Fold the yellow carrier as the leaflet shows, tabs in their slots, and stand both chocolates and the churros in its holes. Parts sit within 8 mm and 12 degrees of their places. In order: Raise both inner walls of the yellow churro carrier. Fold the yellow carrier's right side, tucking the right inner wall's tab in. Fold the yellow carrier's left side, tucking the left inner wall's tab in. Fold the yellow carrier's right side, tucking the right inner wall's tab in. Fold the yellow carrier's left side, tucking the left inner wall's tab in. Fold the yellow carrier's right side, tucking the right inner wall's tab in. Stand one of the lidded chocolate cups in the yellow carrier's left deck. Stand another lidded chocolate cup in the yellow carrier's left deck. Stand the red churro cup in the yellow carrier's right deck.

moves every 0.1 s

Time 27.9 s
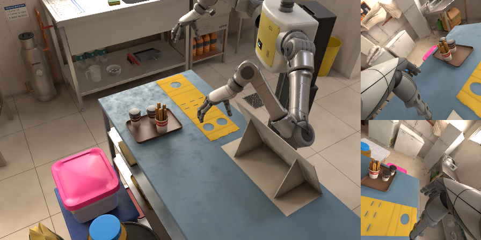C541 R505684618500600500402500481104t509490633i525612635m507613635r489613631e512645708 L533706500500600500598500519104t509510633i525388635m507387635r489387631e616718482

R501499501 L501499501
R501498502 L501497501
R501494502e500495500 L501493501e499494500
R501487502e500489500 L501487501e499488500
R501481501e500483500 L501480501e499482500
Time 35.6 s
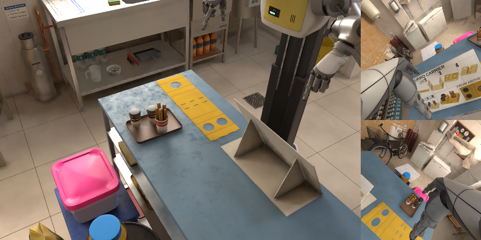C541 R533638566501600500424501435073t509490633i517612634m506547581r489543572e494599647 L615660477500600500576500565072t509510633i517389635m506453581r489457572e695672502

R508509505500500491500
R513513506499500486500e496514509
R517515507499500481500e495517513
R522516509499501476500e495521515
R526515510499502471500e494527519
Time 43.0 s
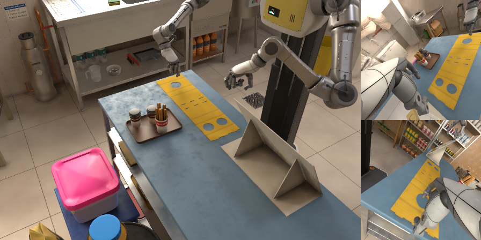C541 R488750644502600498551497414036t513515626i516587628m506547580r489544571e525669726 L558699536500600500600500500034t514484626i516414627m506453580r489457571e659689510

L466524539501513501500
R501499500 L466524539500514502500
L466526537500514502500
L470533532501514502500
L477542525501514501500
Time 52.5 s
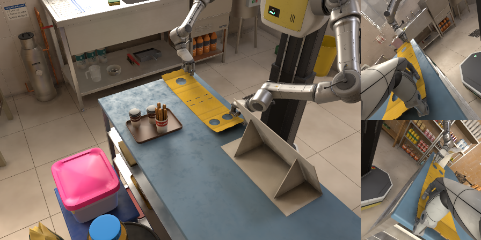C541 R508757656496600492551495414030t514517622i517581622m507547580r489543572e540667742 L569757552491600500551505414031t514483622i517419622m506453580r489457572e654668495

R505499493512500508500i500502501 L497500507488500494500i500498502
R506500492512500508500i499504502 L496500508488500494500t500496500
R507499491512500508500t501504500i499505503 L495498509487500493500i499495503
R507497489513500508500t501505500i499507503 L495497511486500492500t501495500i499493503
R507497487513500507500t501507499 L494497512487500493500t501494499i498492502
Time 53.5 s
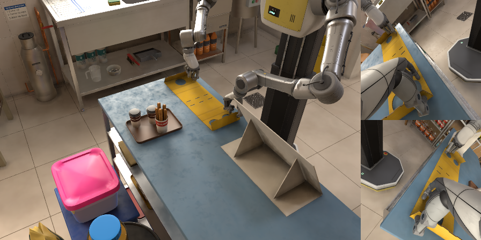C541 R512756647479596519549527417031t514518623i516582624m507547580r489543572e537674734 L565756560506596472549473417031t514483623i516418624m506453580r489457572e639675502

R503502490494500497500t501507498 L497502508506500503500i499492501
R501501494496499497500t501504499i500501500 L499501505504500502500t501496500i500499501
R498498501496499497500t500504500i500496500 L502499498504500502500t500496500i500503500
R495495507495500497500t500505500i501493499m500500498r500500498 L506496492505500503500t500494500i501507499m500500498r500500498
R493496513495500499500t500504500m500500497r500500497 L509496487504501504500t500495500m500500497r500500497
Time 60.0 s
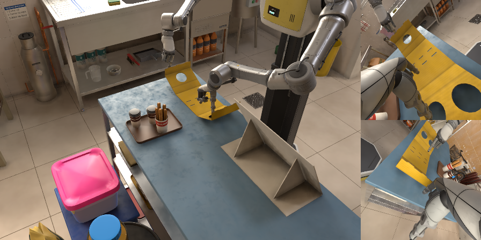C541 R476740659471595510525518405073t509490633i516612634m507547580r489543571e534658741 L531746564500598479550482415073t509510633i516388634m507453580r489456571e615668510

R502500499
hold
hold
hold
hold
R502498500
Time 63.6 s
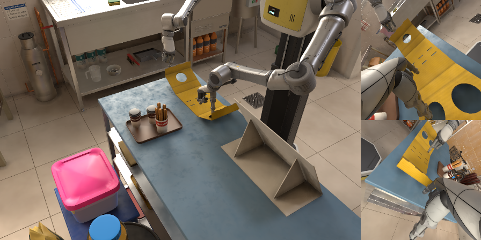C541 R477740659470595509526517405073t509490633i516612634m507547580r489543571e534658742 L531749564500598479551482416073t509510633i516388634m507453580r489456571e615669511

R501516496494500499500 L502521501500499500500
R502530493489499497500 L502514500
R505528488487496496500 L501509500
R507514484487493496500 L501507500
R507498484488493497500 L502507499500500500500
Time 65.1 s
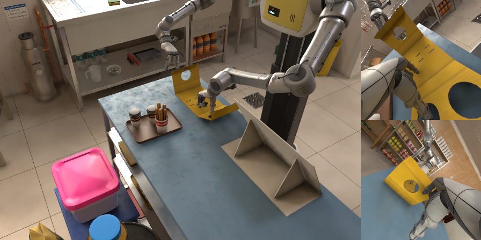C541 R487735631497589455548461421072t509490633i517610635m507547580r489543571e533674731 L531754564498598482551485415073t509510633i516388634m507453580r489456571e616673513

R526492457485500491500i500503499 Li502504501
R524494461485500491500 Li502506502
R521494467485500491500i499503499 Li502507502
R517497474487500492500e509523482 Li502508503
R513500481489500494500e507519484 Li502510503
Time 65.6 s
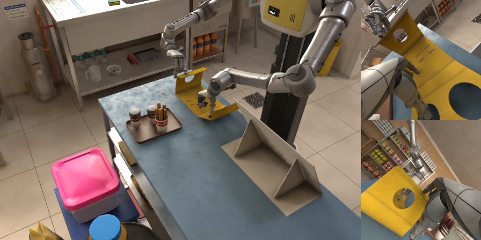C541 R498733613510575434540437434074t509490633i516614634m507547580r489543571e539688722 L531754565498598482551486415072t509510633i516389635m507453580r489456571e616673513

R507501489493500496500 Li502511503
R503502495 Li502511503
R503507496501500501500i500499500 Li502512503
R505514495503500502500
R506517492507500504500i501498501
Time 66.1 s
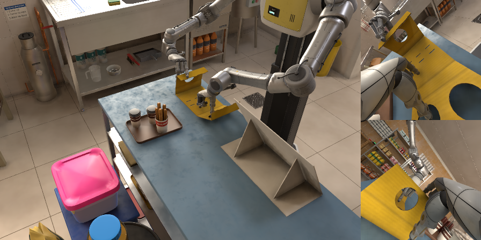C541 R500737610511573433539435435074t509490633i516614633m507547580r489543571e540692718 L531754565498598482551486415072t509510633i516391635m507453580r489456571e616674513

R506517490511500506500
R507513489514500508500
R508511489515500509500i501495502
R508513488516500511500i501492503
R508515488518500511500i501490504
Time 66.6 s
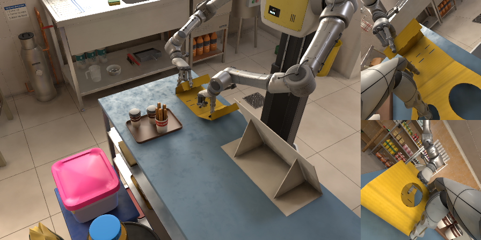C541 R503744605499588453548459422076t509490633i517617632m507547580r489543571e535687718 L531754565498598482552486416072t509510633i516390635m507453580r489456571e616674513

R509515488518500511500i501489504
R508514489518500512500i500490503
R507515491517500511500m499501501
R506515493515500510500
R504513496511500508500
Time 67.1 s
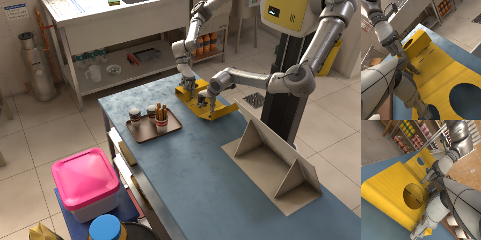C541 R506752601482596480552492415073t509489633i517608635m506547581r489543571e529687712 L531754565498598482551486415072t509510633i516391635m507453580r489456571e616674513

R503510498507500505500i499499500
Ri499500500
R501503500501500501500
Rt501503501i500499500
Ri500497500 Li503511503
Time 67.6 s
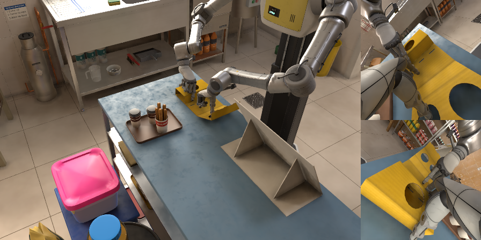C541 R505754601479596484552497415074t509488632i516610635m506548581r489543571e529689709 L531754565498598482551486415072t509510633i516391635m507453580r489456571e616674513

Rm501499499
Rt500503501i500496501
Ri500495502
Rt500503501i500494502
Ri500492502 Li502510502
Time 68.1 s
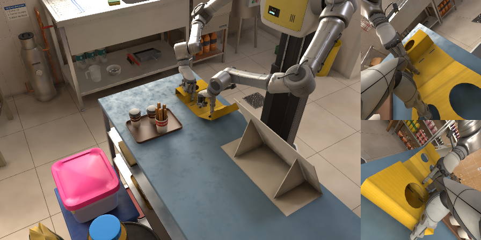C541 R506754601479596484552497415074t508488632i516609635m507547580r489543571e530689709 L531754565498598482552486416072t509510633i517391635m507453580r489456571e616674513

Rt500514503i500483503m500500499r500500499
R499501501t501529505i501472503m500500497r500500497 Li502509502
Rt501542504i502459501m500500496
Rt500539503i502461500r500500497 Li502510502
Rt500537502m500500497r500500497 Li502511503
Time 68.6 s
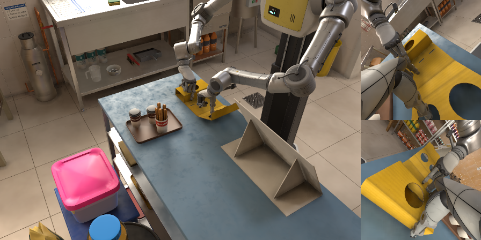C541 R505754601479596484552497415063t509494634i517601636m507547576r489543568e529688710 L531754565498598482552486416072t509510633i516390635m507453580r489456571e616674513

Rt500537502m500500497r500500497 Li503512503
Rt500536502m500500497r500500497
Rt499536502m500500497r500501497
Rt499535502m500500497r500501497
R500501500500499499500t499535502m500500497r500501497
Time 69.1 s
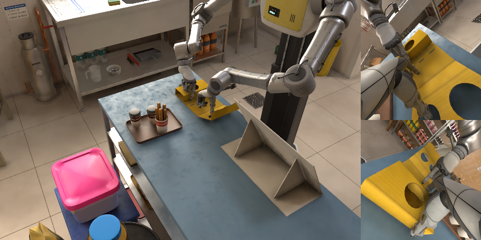C541 R505754601478596484552498415062t510495634i517600636m507547571r489544563e530689710 L531754565498598482552486416072t509510633i516391635m507453580r489456571e616674513

Rt500530503i501472501
Rt499512502i500488501m500501500r500500501
Rt500501500i499500500m500500510r500499510
Rt500517502i500485501m500500508r500499508
Rt501532502i501470500m500500503r500500502
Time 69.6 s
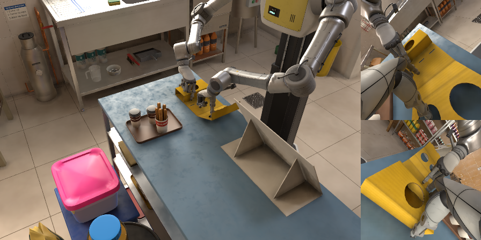C541 R505754601479596484552497415062t510496634i517601636m507547578r489543570e529688709 L531754565498598482552486416072t509510633i517391635m507453580r489456571e616674513

Rt502540500i502461497m500500497r500500497
Rt501538500r500500497
Rt501537500m500500497r500500497
Rt501537500m500500497r500501497 Li502511502
Rt501538500m500500497r500501497
Rt501537500m500500497r500501497
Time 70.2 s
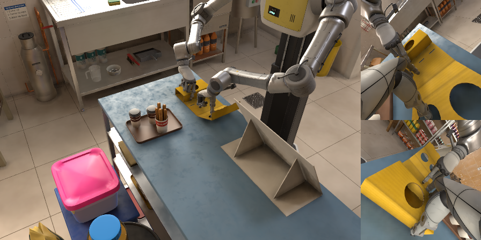C541 R505754601479596484552497415059t510497634i517598635m507547573r489544564e529688709 L531754565498598482552486416072t509510633i517391635m507453580r489456571e616674513

Rt501537500m500500497
Rt501537500m500500497r500501498
Rt501537500m500501497
Rt501537500r500501499
Rt501537500r500501499
Rt501537500
Rt501537500
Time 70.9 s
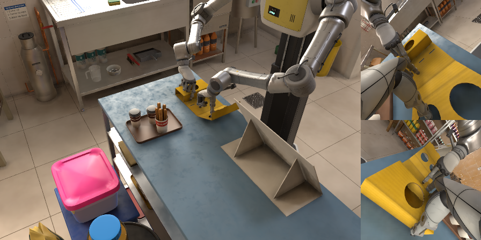C541 R505754601479596484552497415060t510497634i517598635m507549568r489546560e529688709 L531754565498598482552486415072t509510633i517391635m507453580r489456571e616674513

Rt501537500
Rt501537500
Rt500537500
Rt500537500
Rt500537500
Rt500537500
Rt500537500
Rt500537500
Rt500537500
Rt500537500
Rt500537500
Rt500537500
Rt500537500
Rt500537500
Rt500537500
Rt500537500
Rt500537500
Rt500537500
Rt500537500
Rt500537500
Rt500537500
Rt499537500
Rt499537500
Rt499537500
Rt499537500
Rt499537500
Rt499537500
Rt499537500
Rt499537500
Rt499537500
Rt499537500
Rt499537500
Rt499537500
Rt499537500
Rt499537500
Rt499537500
Rt499537500
Rt499537500 Li501512503
Rt499537500
R501501500501500500500t498537500 L504503497
R501502500503500502500t498537500 L503492498497499498500
R501503499505501503500t498537500 L502477499i502511502
Rt498537500 L501459500i501499500e493476488
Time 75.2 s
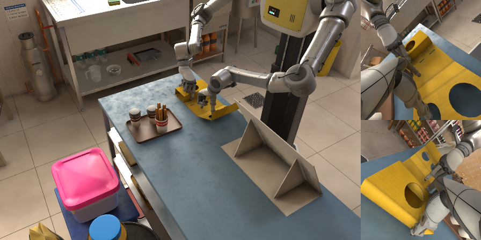C541 R505754601477596487552501414060t510497634i517598635m507548568r489546560e529689708 L531751564500598481552484416066t509510633i517402638m507453580r489456571e616672512

Rt498537500 L502448499i499488498
Rt498537500 L505446493i499487497
Rt498537500 L510450485
Rt498537500 L518462473
Rt498537500 L526475464500499499500
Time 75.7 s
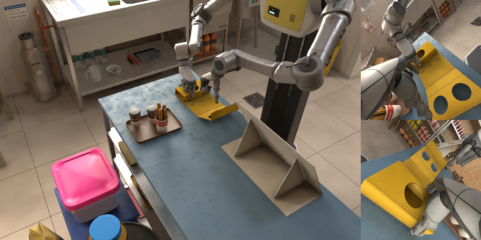C541 R505754601477596487552501414060t510497634i517598635m507549568r489546560e529689708 L535726559499598479552483416073t509510633i517389634m507453580r489456571e619657501

Rt498537500 L538486464498493499500
Rt498537500 L547491471496486499500
Rt498537500 L552493477495482499500
Rt498537500 L551494479495481500500
Rt498537500 L544498480497481501500
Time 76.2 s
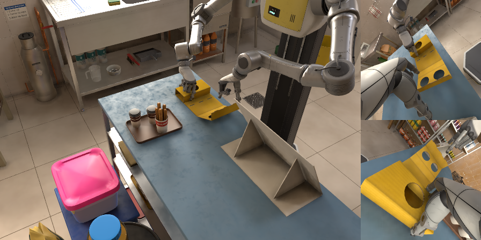C541 R505754601477596487552501414060t510497634i517598635m507548568r489546560e529689708 L557721544505596474569478431073t509510633i517388634m507453580r489456571e643655491

Rt498537500 L536504481499481502500
R500502501t498537500 L532517481502480502500
Rt498537500 L531531482503480503500
Rt498537500 L525544490505480504500
Rt497537500 L517548500505482505500
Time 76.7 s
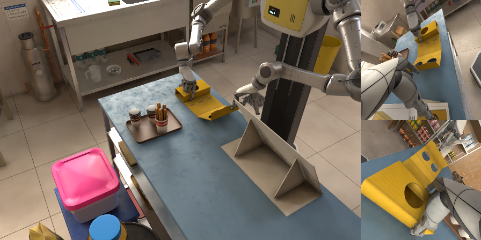C541 R505754601477596488552501414060t510497634i517598635m507548568r489546560e529689708 L573732536508598480590484459073t509510633i517388634m507453580r489456571e667666493

Rt497537500 L509533504503489504500
Rt497537500 L504514503
Rt497537500
Rt497537500 L500500501500500500500
Rt497537500
Rt497537500
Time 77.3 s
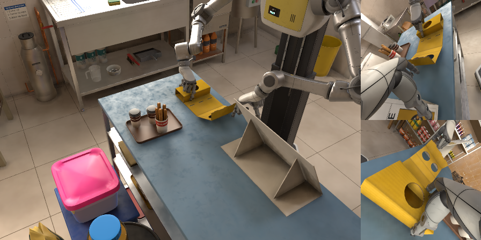C541 R505754601477596487552501414060t510497634i517598635m507548568r489546560e529689708 L575740537507598484594488467073t509510633i517388634m507453580r489456571e672674498

Rt497537500
Rt497537500
Rt497537500
Rt497537500 L500500501
Rt497537500
Rt497537500
Rt497537500
Rt497537500
Rt497537500
Rt497537500
Rt497537500
Rt497537500
Rt497537500
Rt497537500
Rt497537500
Rt497537500i503464498
Rt496537500
Rt496537500
Rt496537500
Rt496537500
Rt496537500
Rt496537500
Rt497536500
Rt497536500
Rt497537500
Rt497537500i501464497
Rt497537500
Rt497536500
Rt497537500
Rt497537500
Rt497537500
Rt497537500
Rt497537500
Rt497536500
Rt497536500
Rt497536500
Rt497537500
Rt497537500
Rt497536500
Rt497536500
Rt497536500
Rt497536500
Rt497536500
Rt497536500
Rt497536500
Rt497536500
Rt497536500
Rt497536500
Rt498536500
Rt498536500
Rt498536500
Rt498536500
Rt498536500
Rt498536500
Rt498536500
Rt498536500
Rt498536500
Rt498536500
Rt498536500
Rt498536500
Rt498536500
Rt498536500
Rt498536500
Rt498536500
Rt498536500
Rt498536500
Rt498536500
Rt498536500
Rt498536500
Rt498536500
Rt498536500
Rt498536500
Rt498536500
Rt498536500
Rt498536500
Rt498536500
Rt498536500
Rt498536500
Rt498536500
Rt498536500
Rt498536500
Rt498536500
Rt498536500
Rt498536500
Rt498536500
Rt498536500
Rt498536500
Rt498536500
Rt498536500
Rt498536500
Rt498536500
Rt498536500
Rt498536500
Rt498536500
Rt498536500
Rt498536500
Rt498536500
Rt498536500
Rt498536500
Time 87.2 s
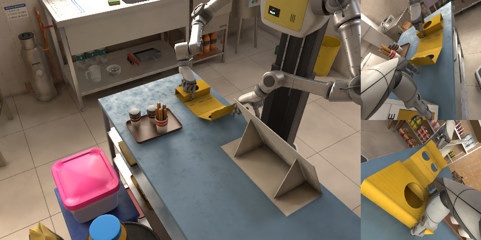C541 R505754601477596488551501414060t510497634i518598636m507548568r489546560e529689708 L574740537507598484594488467073t509510633i517388634m507453580r489456571e672674498

Rt498536500 L501505501501498501500
Rt498536500 L500520505506493504500
Rt498536500 L498530510510490506500
Rt498536500 L494524513512494508500
Rt498536500 L490508515512501509500
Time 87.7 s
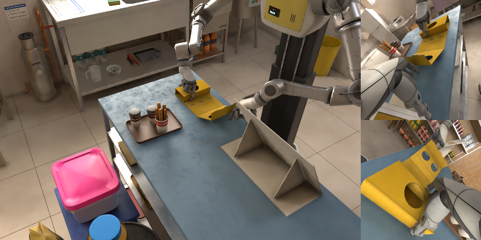C541 R505754601477596488551501414060t510497634i517598636m507548568r489546560e529689708 L573750541501600496597498476073t509510633i517388634m507453580r489456571e677682504

Rt498536500 L486489515513507511500
Rt498536500 L483477515513510512500
Rt498536500 L481471517512511513500i500498500
Rt498536500 L478472521512511513500
Rt498536500 L474476528512510513500i500498499
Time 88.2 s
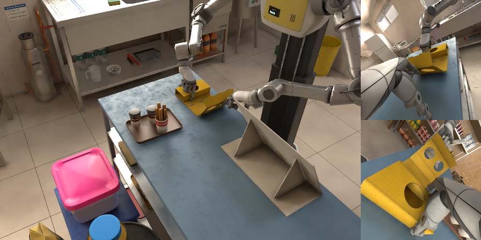C541 R505754601477596487551501414060t510497634i517598636m507548568r489546560e529689708 L562739552480596521588526462072t509510633i516391635m507453580r489456571e674677500

Rt498536500 L471482533512510514500
Rt498536500 L469489536511510514500i500495498
Rt498536500 L470493536511509515500i500491497
Rt498536500 L473495532510508515500i501490497
Rt498536500 L477496526509508516500i501490497
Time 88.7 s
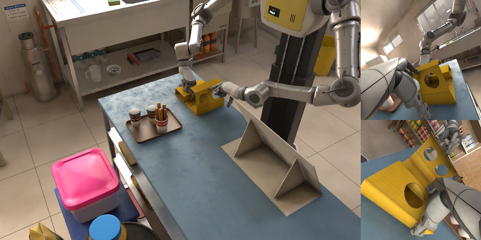C541 R505754601477596487552501414060t510497634i518598636m507548568r489546560e529689708 L546733570462583542571555456073t509510633i516388634m507453580r489456571e658679501

Rt498536500 L480499519507507516500
Rt498536500 L485502513504506513500
Rt498536500 L493502507502504508500
Rt498536500 L498502503499502504500i500501501
Rt498536500 L498508502495501504500i500502501
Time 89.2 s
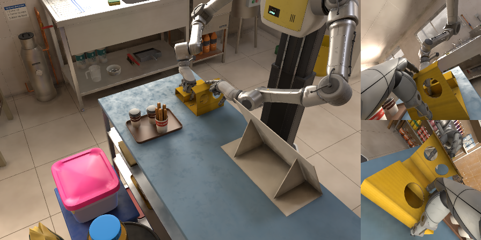C541 R505754601477596487552501414060t510497634i518598636m507548568r489546560e529689708 L540734574452574548557568453075t509510633i517384633m507453580r489456571e647676501

Rt498536500 L495515504491503505500i500503501
Rt498536500 L492518505486506503500i500504501
Rt498536500 L491515506484508499500i500505502
Rt498536500 L492510504486507497500
Rt498536500 L494507503489506495500i500505502
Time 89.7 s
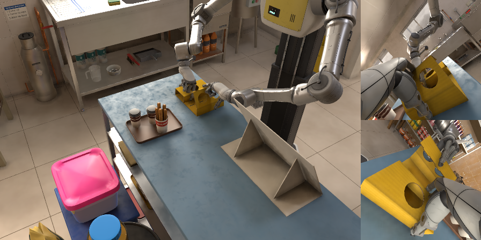C541 R505754601477596487551501414060t510497634i517598636m507548568r489546560e529689708 L535741577456582536550556434076t509510633i517383632m507453580r489456571e637675503

Rt498536500 L495506502491506495500i500507502
Rt498536500 L495507502491505494500i500509503
Rt498536500 L496508503491503494500i499509503
Rt498536500 L496508505491501493500i499509503m500499501
R500502501502500501500t498536500 L497508505491500493500i499511503
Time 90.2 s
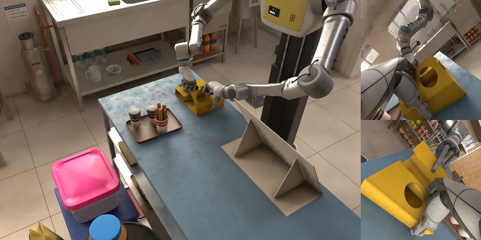C541 R505754601477596488551501414060t510497634i517598635m507548568r489546560e529689708 L533744579466590525550540423075t509510633i517384633m507454580r489456571e626668503

Rt498536500 L496509506490500493500i499512504
Rt498536500 L495512507487501491500i499511503
Rt498536500 L494515509484501489500i499511503
Rt498536500 L494517508484501489500
Rt498536500 L496516506486501490500i499507501m500499502
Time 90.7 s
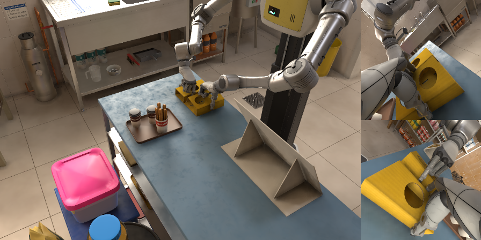C541 R505754601477596488551501414060t510497634i517598635m507548568r489546560e529689708 L531751582480598505553516417071t509510633i517392635m507453580r489456571e613665509

Rt498536500 L498512503489501493500
Rt498536500 L500508501493501496500
Rt498536500 L501505500497500498500
R501502501t498536500 Lt501496501i500503501
Rt498536500 Lt501495501i500504501
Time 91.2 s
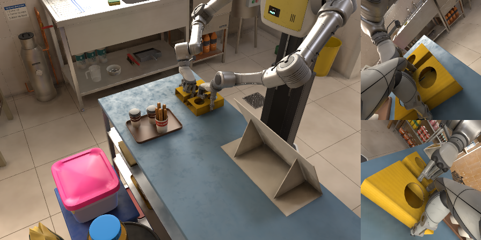C541 R505754601477596488551501414060t510497634i517598635m507548568r489546560e529689708 L530754582486599495553503415072t509512632i516395636m507452581r489456571e606662512

Rt498536500 Lt501495501i500505501m500501500
Rt498536500 Lt500496501i500505501
Rt498536500
Rt498536500 Li500505501
Rt498536500 Li501505501
Rt498536500
Rt498536500 Li501506501
Rt498536500 Lt501495501
Rt498536500
Rt498536500 Lt501495501
Rt498536500
Rt498536500
Rt498536500
Rt498536500 Lm499500500
Rt498536500
Rt498536500
Rt498536500
Rt498536500
Rt498536500
Rt497536500
Rt497536500 Lm501500500
Rt497536500
Rt497536500
Rt497536500
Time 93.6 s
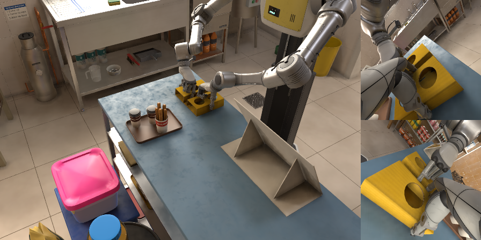C541 R505754601477596488551501414060t510497634i517598635m507548568r489546560e529689708 L530754582486599495553503415067t509509633i517397636m507453580r489456571e607662512

Rt497536500
Rt497536500
Rt497536500
Rt497536500 L502502499t501482504i500515502m500500499r500500499
Rt497536500 L503502498t501468503i501526501m500500496r500500497
Rt497536500 L503502497t502456500i502538498
Rt497536500 Lt502459499i502538498r500500497
Rt497536500 L502502499t501460499m500500497r500500497
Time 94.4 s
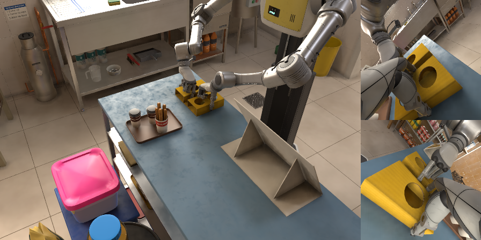C541 R505754601477596488551501414060t510497634i517598635m507548568r489546560e529689708 L530754581486599495553503415060t510503634i517402636m507452577r489456568e607661512

Rt497536500 L502501500500501500500t501461499m500500497r500500497
Rt497536500 Lt501461499m500500497r500500497
Rt497536500 Lt501461499m500500497r500499497
Rt497536500 L501502500499500498500t501461499m500500497r500499497
Rt497536500 L501504500496500497500t501461499m500500497r500499497
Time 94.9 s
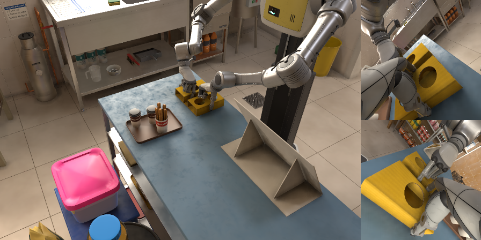C541 R505754601477596488551501414060t510497634i517598635m507548568r489546560e530689708 L530754581487599494553502415060t510503633i517402636m507451575r489455563e606661512

Rt497536500 L501504500495499497500t501461499m500500497r500499498
Rt497536500 Lt501461500m500500497
Rt497536500 Lt501461499m500500497r500499499
Rt497536500 Lt501461499m500500497
Rt497536500 Lt501461499m500500497
Rt497536500 Lt501461499
Rt497536500 Lt501461499
Rt498518502i501482501 Lt501461500
Rt500501500i500499500 Lt501461500
Rt500499500i500501500 Lt501461499
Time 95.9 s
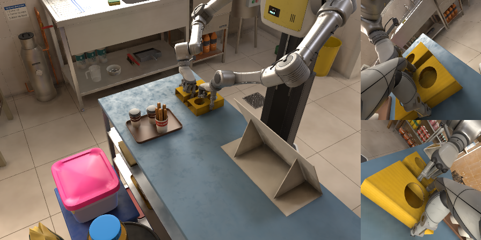C541 R505754601477596488551502414062t510496634i517599635m507548568r489546560e529689708 L530754582487599491553499415062t510504633i517403636m507449573r489454560e605661513

Lt500461499
Rt500500501i500499500 Lt500461499
Ri500500501 Lt500461500
Rt500499500i500503501m500500501r500500501 Lt500461500
Rt500499500i500507500m500501504r500498505 Lt500461499
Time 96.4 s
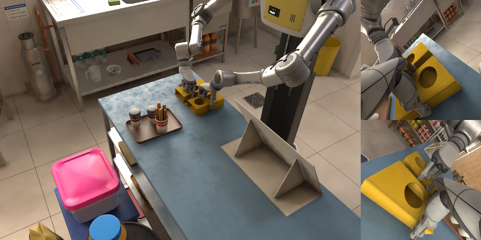C541 R505754601476596489551503414070t509490633i517605635m507549568r489546560e529689708 L530754582487599491553499415062t510504633i517403636m507449573r489454560e605661513

Ri500506500m499498509r500497507 Lt500461499
Ri500504499m499499508r500497507 Lt500461499
Ri500503498m499498509r500499506 Lt500461499
Rm499500509 Lt500480502i501516501m500500499
Rm500501508 Lt500501500i500501500m500500499
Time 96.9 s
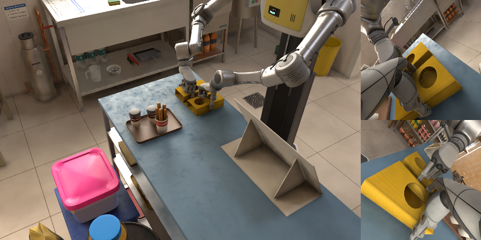C541 R505754601476596488551502414075t509488632i517614634m507545579r489543570e529689708 L530754582487599491553499415062t510504633i517403636m507449573r489454560e605661513

Ri499500500m500503507r500500501 Li500499500m500501500
Rt500503501m500503506 Lm500501500
Ri500499500 Lt500499500
Rm500502504 L502504499499500498500t500500501i500500501
Ri500498500 Lt500501501i500497501r500500501
